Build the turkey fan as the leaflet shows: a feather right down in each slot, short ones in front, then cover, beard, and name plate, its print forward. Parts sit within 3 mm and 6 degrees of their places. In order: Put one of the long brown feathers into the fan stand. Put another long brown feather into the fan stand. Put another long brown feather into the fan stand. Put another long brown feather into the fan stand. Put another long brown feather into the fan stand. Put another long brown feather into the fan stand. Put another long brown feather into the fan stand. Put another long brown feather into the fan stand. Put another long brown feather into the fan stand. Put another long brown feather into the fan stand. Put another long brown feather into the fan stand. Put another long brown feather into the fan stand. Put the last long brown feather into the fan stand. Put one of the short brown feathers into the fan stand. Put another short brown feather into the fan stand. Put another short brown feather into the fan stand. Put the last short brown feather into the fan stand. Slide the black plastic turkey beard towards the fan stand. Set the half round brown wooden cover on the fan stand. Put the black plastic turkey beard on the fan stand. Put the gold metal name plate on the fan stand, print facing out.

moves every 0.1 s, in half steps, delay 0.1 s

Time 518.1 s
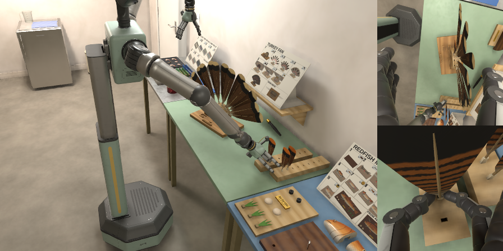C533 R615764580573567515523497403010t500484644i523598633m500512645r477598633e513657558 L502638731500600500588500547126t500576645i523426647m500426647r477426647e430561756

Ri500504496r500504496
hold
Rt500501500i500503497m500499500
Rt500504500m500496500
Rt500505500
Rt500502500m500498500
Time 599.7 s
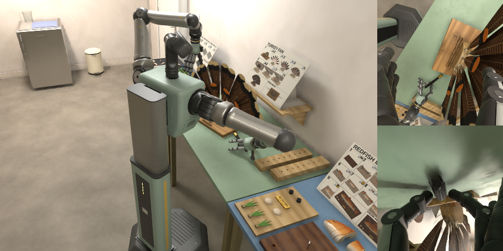C533 R588773623475564572404489476026t500478645i523593637m500522647r477586641e602682508 L511674691500600499556500583126t500576645i523426647m500426647r477426647e435601686

Rr500510493
Rr500506495
Ri500505496
hold
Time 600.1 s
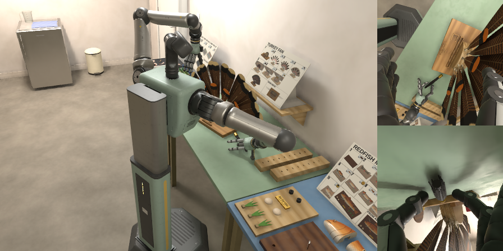C533 R588773623475564572404489476036t500472645i523595635m500526647r477601631e602682508 L511674691500600499556500583126t500576645i523426647m500426647r477426647e435601686

Rr500501499
Ri500504496
Ri500503497
R497494500i500503497
R499490499
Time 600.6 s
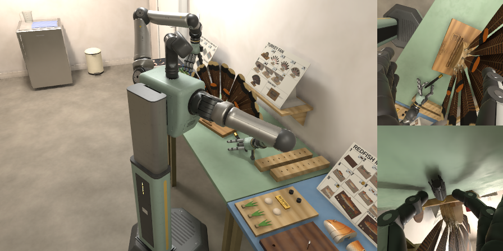C533 R588773623475564572404489476036t500472645i523599633m500526647r477602629e602682508 L511674691500600499556500583126t500576645i523426647m500426647r477426647e435601686

R499482499
R500474500
R499466499499498499500
R496460493497498497500
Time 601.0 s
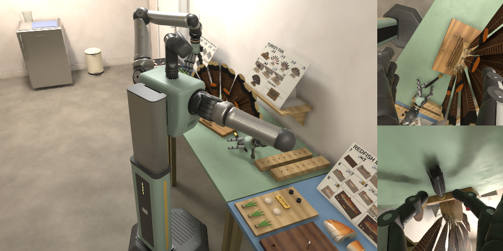C533 R588770623475564572404489476036t500472645i523599632m500526647r477602629e601681507 L511674691500600499556500583126t500576645i523426647m500426647r477426647e435601686

R491456489493496493500
R487454485487494487500
R483456483484492485500
R481460482483492486500
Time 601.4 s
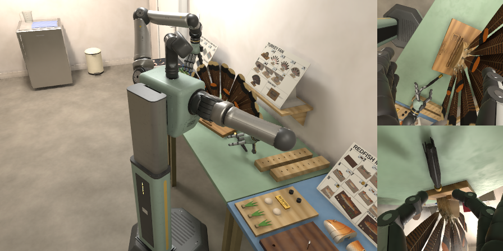C533 R587761620476569568404493473036t500472645i523599632m500526647r477602629e600677503 L511674691500600499556500583126t500576645i523426647m500426647r477426647e435601686

R483466483484492488500
R486470486487494487500
R490476490490494490500
R491484492491496494500
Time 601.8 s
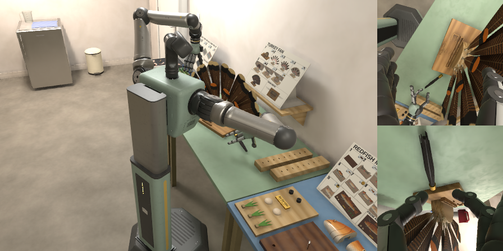C533 R583754616481579558405500468036t500472645i523599632m500526647r477602629e599674503 L511674691500600499556500583126t500576645i523426647m500426647r477426647e435601686

R494490494496498496500
hold
hold
hold
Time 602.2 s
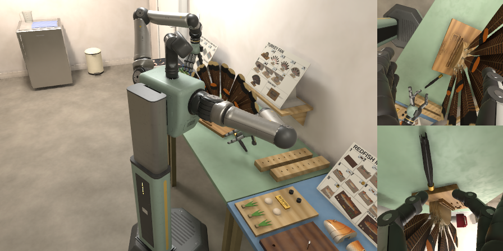C533 R583752615482581556406502467036t500472645i523599632m500526647r477602629e600674503 L511674691500600499556500583126t500576645i523426647m500426647r477426647e435601686

hold
R497498500
R497492500 L497492500
R497480500e503482503 L497482500e504484499
R499468499e503466503 L496468499e504468501
R499456499e503458503 L497458497e503458503
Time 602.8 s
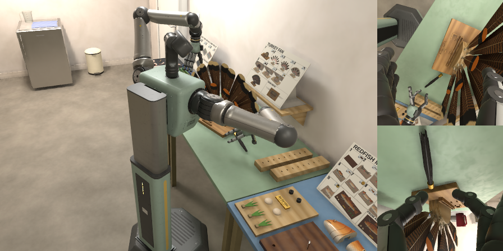C533 R583749615482581556406501467036t500472645i523599632m500526647r477602629e600672503 L511671691500600499556500583126t500576645i523426647m500426647r477426647e435599685

R496450499e501456501 L496450499e504454499
R496444499e501456501 L497446500e504454496
R497450500e501458501 L497450500e504456496
R499458501e501460504 L497458500e503460500
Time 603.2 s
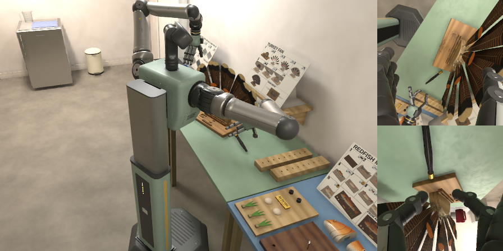C533 R583737615482581556406502467036t500472645i523599632m500526647r477602629e599660502 L511659691500600499556500583126t500576645i523426647m500426647r477426647e435587685

R499460501e501462504 L497462500e504460501
R499458499e503460503 L497460500e504460501
R497460497e503460503 L496460499e503460503
R497456500e503460503 L496456499e503458500
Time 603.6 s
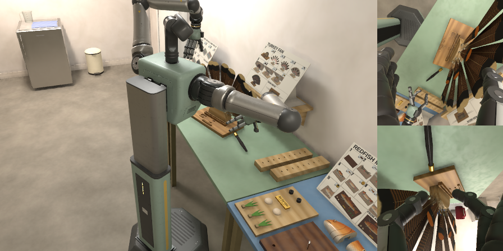C533 R583729615482581556406501467036t500472645i523599632m500526647r477602629e599651502 L511651691500600499556501583126t500576645i523426647m500426647r477426647e435579685

R497456500e503460503 L496456499e503458500
R497458500e503460503 L497460500e504460501
R497458500e503460503 L497460500e504460501
R497458500e503460503 L497458500e504460501
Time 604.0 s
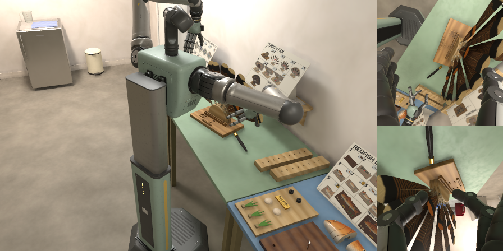C533 R583721615482581556406502467036t500472645i523599632m500526647r477602629e599645503 L511643691500600499556500583126t500576645i523426647m500426647r477426647e435572685

R497460500e503460503 L496458499e503460500
R497462500e503462503 L496462499e503460500
R497464500e501464504 L496466499e503462503
R497474497e503466506 L497474500e503468508
